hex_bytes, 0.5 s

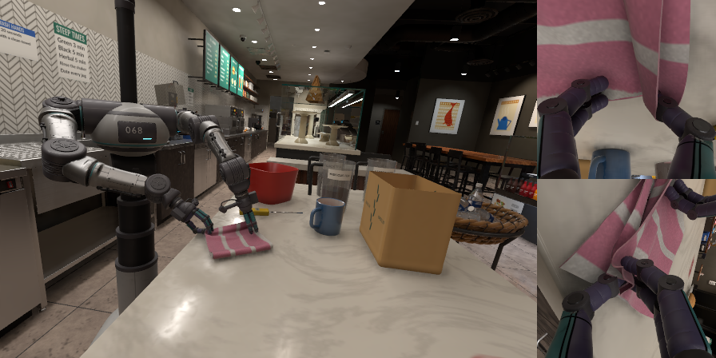R -136 288 603, 82 56 -13, 55 -83 -9, 0, tips 0 -4 97, 8 1 97, -8 1 98. L -24 290 648, 32 94 12, -26 -3 96, 26, tips 0 19 96, 8 -18 96, -8 -18 97. Camera 1176, 2 22 97, 100 -8 0

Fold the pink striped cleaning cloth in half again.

800800800800800800FFF80080080080080080080080080080784480280080080089480083A80E80079A7FE8007D2801
